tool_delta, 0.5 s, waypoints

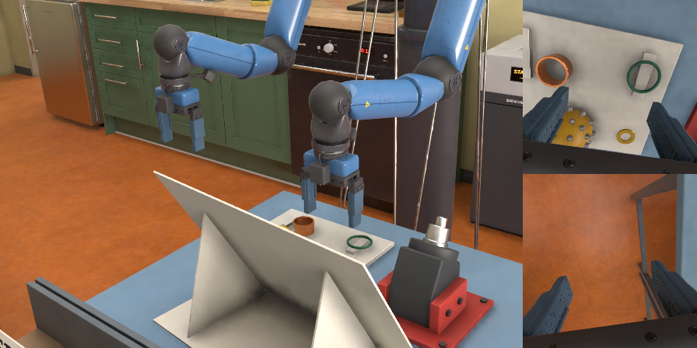R -211 519 1400, 0 100 0, 76 0 -65, 94. L 101 586 1135, 0 100 0, 76 0 -65, 94. Camera 1449, -2 40 92, 100 6 0

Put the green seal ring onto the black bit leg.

R500500500 L508512512500500500488
